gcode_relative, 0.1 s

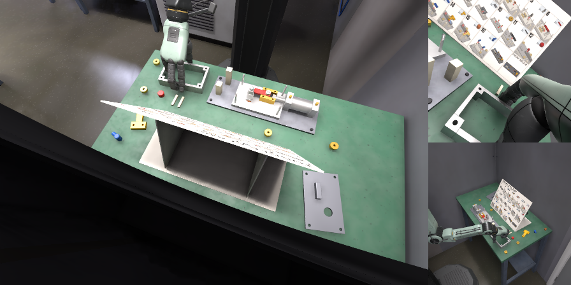R 535 -139 849, 0 0 -100, 100 7 0, 102, tips 19 -4 150, 30 117 152, 8 116 150, -13 49 76. Base. Camera 980 136 1405, -37 -14 -92, -33 94 -1

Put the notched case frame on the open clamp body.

G91 G1 X-0.1 Y0.0 Z1.4 A0.0 B0.0 C0.0 S86.6
